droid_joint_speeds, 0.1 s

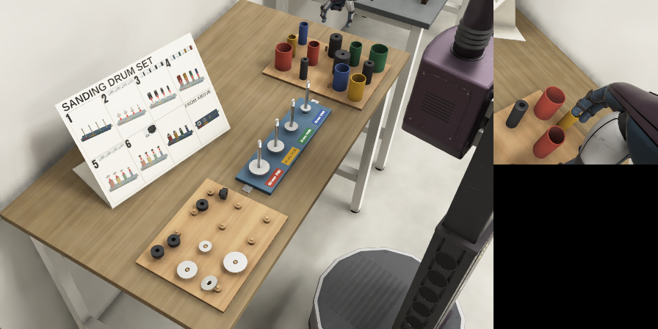R joints 109 69 -120 101 99 -35 5, 524 -267 177, 2 15 -99, 91 41 8, 60, tips 13 3 105, 20 76 105, 5 76 105, -8 34 56, -18 33 50. Torso joints 730. Base. Camera -213 974 1107, 44 -50 -74, -75 -66 0

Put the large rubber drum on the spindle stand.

[-0.18, 0.00, 0.22, -0.13, 0.55, -0.27, -1.17, 0.25, 0.000, 0.000, 0.000, 0.000, 0.000, 0.000, 0.000, 0.000, 0.000, 0.000, 0.000, 0.000, 0.000, 0.000, 0.000, 0.000, 0.000, 0.000, 0.00]
